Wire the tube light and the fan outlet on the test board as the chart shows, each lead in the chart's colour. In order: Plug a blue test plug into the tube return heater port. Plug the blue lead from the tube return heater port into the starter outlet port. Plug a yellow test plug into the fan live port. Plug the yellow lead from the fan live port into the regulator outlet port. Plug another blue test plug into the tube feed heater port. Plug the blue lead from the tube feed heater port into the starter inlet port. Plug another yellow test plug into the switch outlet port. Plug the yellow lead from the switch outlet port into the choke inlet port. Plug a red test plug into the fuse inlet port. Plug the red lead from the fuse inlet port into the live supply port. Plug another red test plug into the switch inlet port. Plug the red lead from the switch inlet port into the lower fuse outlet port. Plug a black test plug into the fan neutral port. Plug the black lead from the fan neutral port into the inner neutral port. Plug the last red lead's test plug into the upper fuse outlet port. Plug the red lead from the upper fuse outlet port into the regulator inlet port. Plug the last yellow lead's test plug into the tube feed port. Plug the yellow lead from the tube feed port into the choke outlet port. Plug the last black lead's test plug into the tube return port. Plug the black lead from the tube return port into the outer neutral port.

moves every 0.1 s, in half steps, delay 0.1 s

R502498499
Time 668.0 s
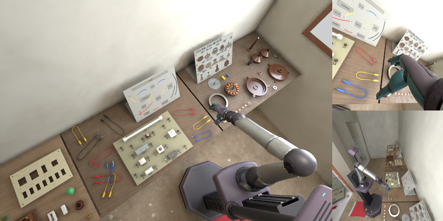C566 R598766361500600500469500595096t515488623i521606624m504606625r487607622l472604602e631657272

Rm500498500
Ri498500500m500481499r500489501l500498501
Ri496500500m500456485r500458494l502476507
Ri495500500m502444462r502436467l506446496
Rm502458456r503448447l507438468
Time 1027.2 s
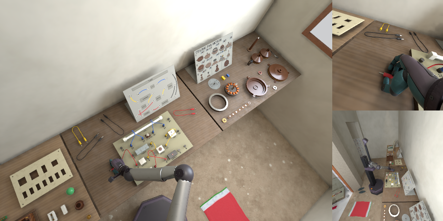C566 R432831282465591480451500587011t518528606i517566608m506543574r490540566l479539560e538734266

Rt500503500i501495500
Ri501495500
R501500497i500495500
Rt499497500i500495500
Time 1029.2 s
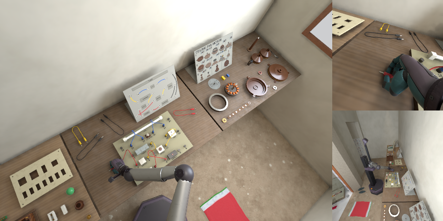C566 R432830282465591480451500587001t518533607i519554609m506544566r490541559l479540554e538734266

R501478497t500500499i501496497m500501500r500501500
R501476497r500501501l500499501
R502480499m500500502r500500502l500499502
R502486499i500496498m500499502
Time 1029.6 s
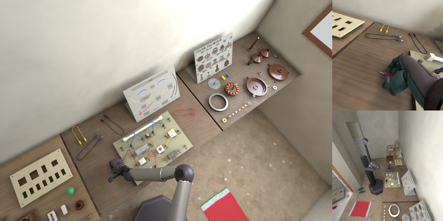C566 R432827281465591480451500587002t518532607i519554608m506545566r490542559l478541553e538730266

hold
hold
hold
R499492498
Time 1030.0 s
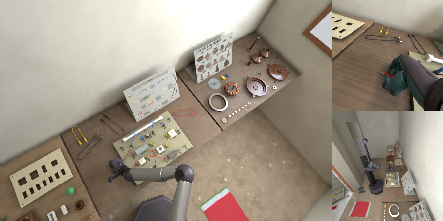C566 R432826281465591480451500587002t518532607i519554609m506543567r490542560l478540554e538729266

R500488500t500504498i501494497
R500482500t500506497i501492496m500501498r500501498l500500499
R502482499l500501498
R501482497i502492495m500500497r500501497
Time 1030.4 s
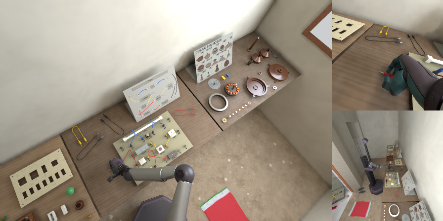C566 R432824282465591480451500587001t518533607i519554609m506544566r490542559l478541553e538727265

R501486497m500501497l501501498
R502490499
R502494499
hold
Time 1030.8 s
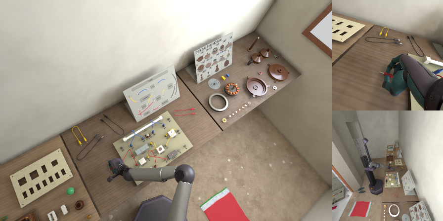C566 R432822282465591480451500587001t518533607i520554609m506545563r490543557l479542552e538725265

hold
hold
R507488495502498495500
R513474490507498491500e490458491
R524456485511496485500
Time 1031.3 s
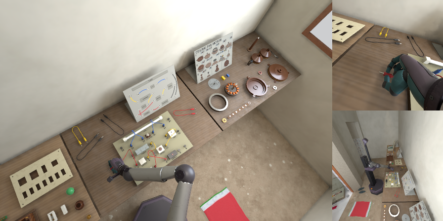C566 R432822281466592480451500587001t518533607i520554609m506545563r490543557l479542552e537722265

R533444480515494478500
R539440479519492472500i501491495r499501499l500500499e471388462
R542440476522492469500
R544448477523492468500t501507496i500490494
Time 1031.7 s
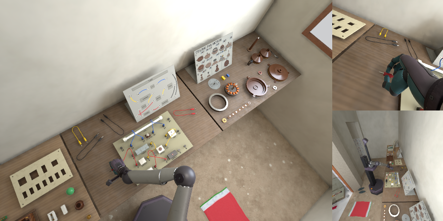C566 R438813279478597488448499585001t518533607i522554609m506545563r490543556l479542551e533705259

R545456474525490467500t502508494i498489492
R547464473525490467500t502510493i497488491
R547468473525490467500t502511493i499486491
R547470473527492467500t501509494i502487492e466442462
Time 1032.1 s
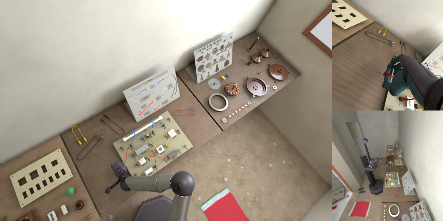C566 R446806275496600501443497582001t518534607i519554609m506545563r489543556l478542551e528691252

R548472475527492467500t501511493i502486491
R546476476528492468500t501512493i502485490
R547480478528492468500
R545484478528494468500t501511493i502487491
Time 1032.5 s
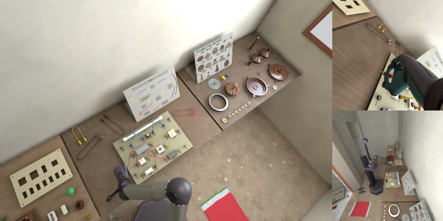C566 R454802272514598517438495579001t519534607i519554609m506545563r489543556l478542551e522684246

R546486480528494468500t501509494i502488492
R548490484530494470500t501511493i502487491
R550494490530494470500t501506496i502490494m500500499
R552500495530494470500t501505497i502492495e466510506
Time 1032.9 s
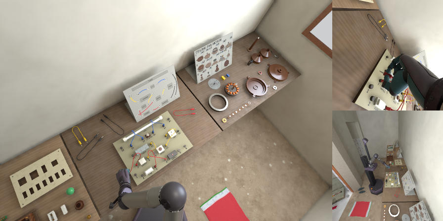C566 R462800270530589533435494575001t519534607i519554609m506545563r489543556l478542551e516681243

R555504502529494470500t500505497
R560508507529492472500t500504497
R564512507531492471500
R565516509531494471500
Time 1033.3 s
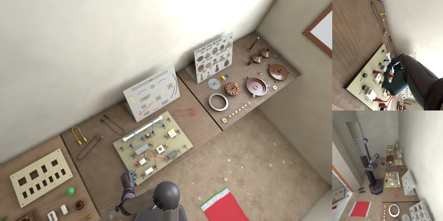C566 R472800271542576549431493572001t519534607i521554609m506545562r489543556l478542551e510684245

R562520508531494471500t500505496m500500501
R553522508532496473500t500506496i500490494
R545524503532496473500t500505496i500491494e439580541
R529530501532500473500t500506496i500490494
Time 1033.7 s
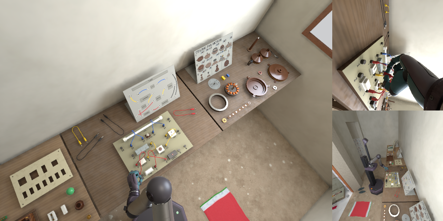C566 R482803273551559562427492568001t519534607i520554609m506545563r489543556l478542551e502694251

R516534497531502471500t500505496i500491494
R504540494527502476500
R498544490521502482500t501504497i500492495
R497540493t500504497
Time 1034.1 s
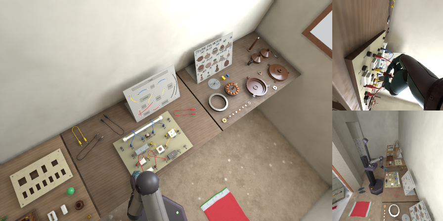C566 R485807273558542570426492567001t519534607i519554609m506545563r489543556l478542551e492706255

R500532496
R502518499501500497500
hold
R502502499
